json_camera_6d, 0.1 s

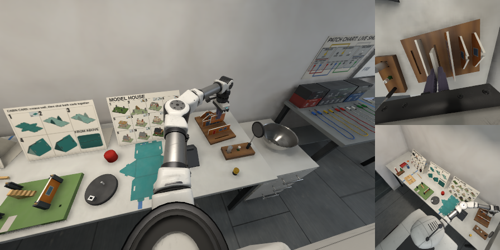R 198 -56 810, 0 72 70, -34 -66 68, 5. Base. Camera 651, 0 -71 -70
{"arm": {"position": [0.198, -0.056, 0.810], "rotation": [-0.942, 0.235, -0.239, -0.335, -0.656, 0.676], "gripper": 0.005}, "base": [0.000, 0.000, 0.000]}

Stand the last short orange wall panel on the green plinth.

{"arm": {"position": [0.198, -0.063, 0.803], "rotation": [-0.942, 0.236, -0.239, -0.336, -0.657, 0.675], "gripper": 0.000}, "base": [0.000, 0.000, 0.000]}
